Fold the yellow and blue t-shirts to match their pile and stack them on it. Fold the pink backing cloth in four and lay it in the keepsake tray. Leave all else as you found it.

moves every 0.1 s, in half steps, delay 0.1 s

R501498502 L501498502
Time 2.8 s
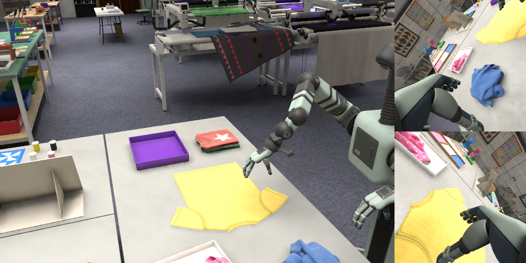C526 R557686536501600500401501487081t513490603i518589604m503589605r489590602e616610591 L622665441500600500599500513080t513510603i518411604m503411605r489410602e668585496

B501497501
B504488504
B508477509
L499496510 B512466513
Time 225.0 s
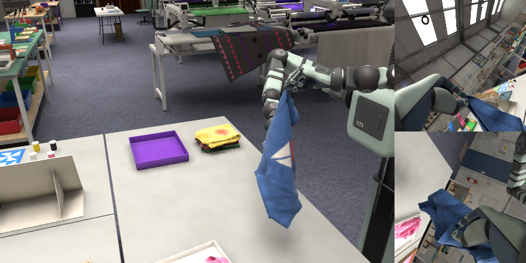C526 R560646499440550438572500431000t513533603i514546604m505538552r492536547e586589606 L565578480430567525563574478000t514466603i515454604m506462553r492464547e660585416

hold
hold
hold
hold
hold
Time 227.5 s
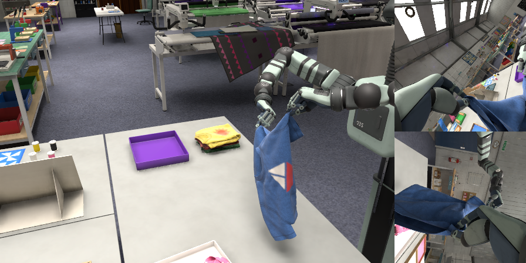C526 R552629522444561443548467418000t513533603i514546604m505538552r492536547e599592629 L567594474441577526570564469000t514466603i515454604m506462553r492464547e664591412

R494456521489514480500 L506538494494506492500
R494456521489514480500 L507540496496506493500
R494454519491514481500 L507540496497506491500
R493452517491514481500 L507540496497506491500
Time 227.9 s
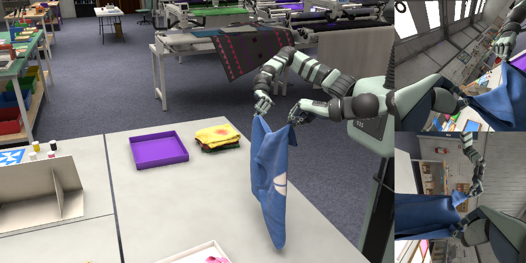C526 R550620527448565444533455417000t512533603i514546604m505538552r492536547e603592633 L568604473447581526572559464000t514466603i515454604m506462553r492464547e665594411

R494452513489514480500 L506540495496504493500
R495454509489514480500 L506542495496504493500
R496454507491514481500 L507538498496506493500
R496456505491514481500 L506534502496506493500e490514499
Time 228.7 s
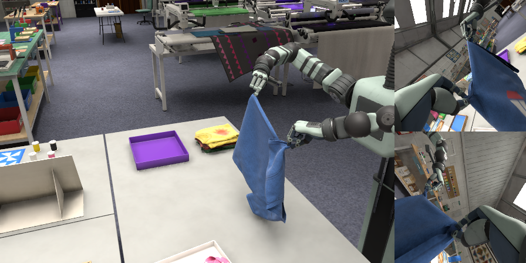C526 R548601530457571445499438421000t512533603i514546604m505538552r492536547e607588635 L569621474459588525575548454000t514466603i515454604m506462553r492464547e663598410

R501458490493512483500 L495532524497504495500
R504458489493512483500 L491532529497506495500
R505458485492512485500 L490530533497506495500
R506460481490512484500 L491530537495506496500
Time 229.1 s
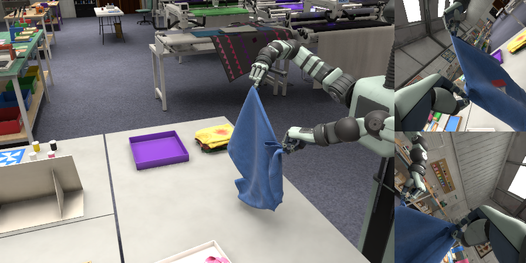C526 R548592527461573444484435426000t512533603i514546604m505538552r492536547e607585633 L567628479464590525575544451000t514466603i515454604m506462553r492464547e658599412

R506462479490512484500 L492530541495506496500
R507462477493512483500 L491528543497504495500
R508462473493512483500 L490526547497504495500
R511466472492510485500i502490496 L490524547497504497500e455506524
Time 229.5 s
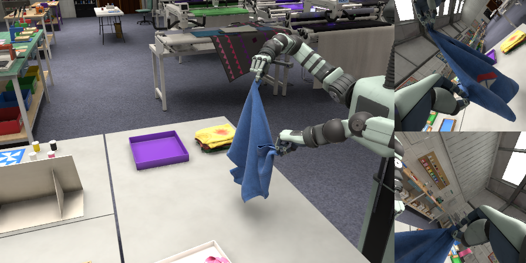C526 R549585522465574443469434432000t512533603i514546604m505538552r492536547e607579629 L564635488468592523575539446000t514466603i515454604m506462553r492464547e650598415

R507478483494506492500 L495514530499504498500
hold
L504498501
hold
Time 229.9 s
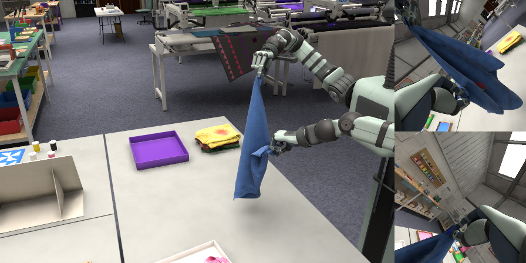C526 R550581519467574442463433436000t512533603i515545604m505538552r492536547e607575625 L563638493470593523574537444000t514466603i515454604m506462553r492464547e644599419

hold
hold
hold
L502500499
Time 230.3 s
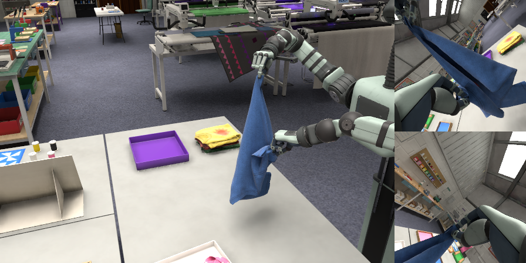C526 R550581519467574442463433435000t512533603i515545604m505538552r492536547e607575625 L563638493470593523574538444000t514466603i515454604m506462553r492464547e644599418

hold
hold
hold
hold
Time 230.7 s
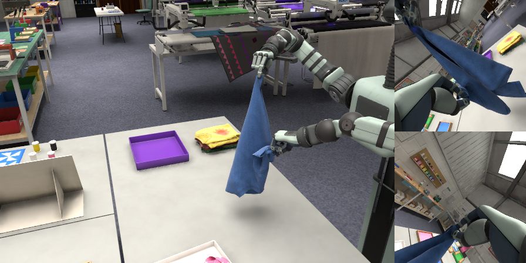C526 R550581519467574442463433435000t512533603i515545604m505538552r492536547e607575625 L563638493470593523574538444000t514466603i515454604m506462553r492464547e644599418

hold
hold
hold
hold
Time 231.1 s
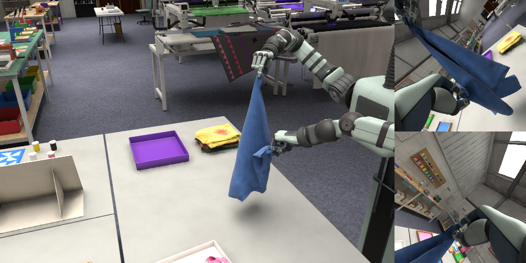C526 R550581519467574442463433435000t512533603i515545604m505538552r492536547e607575625 L563638493470593523574538444000t514466603i515454604m506462553r492464547e644599418

hold
hold
hold
hold
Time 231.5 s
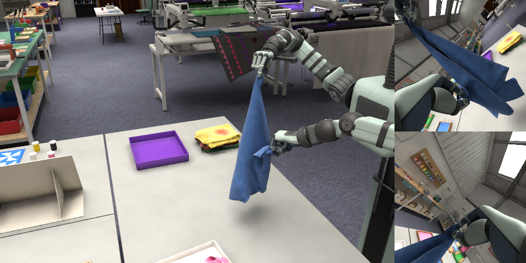C526 R550581519467574442463433435000t512533603i515545604m505538552r492536547e607575625 L563638493470593523574538444000t514466603i515454604m506462553r492464547e644599418

hold
hold
hold
hold
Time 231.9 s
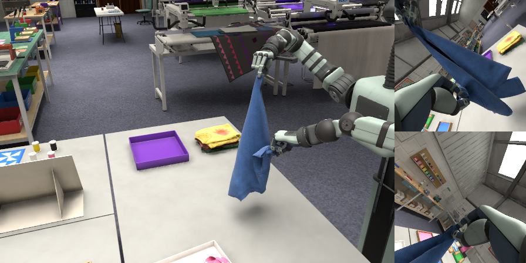C526 R550581519467574442463433435000t512533603i515545604m505538552r492536547e607575625 L563638493470593523574538444000t514466603i515454604m506462553r492464547e644599418

hold
hold
hold
hold
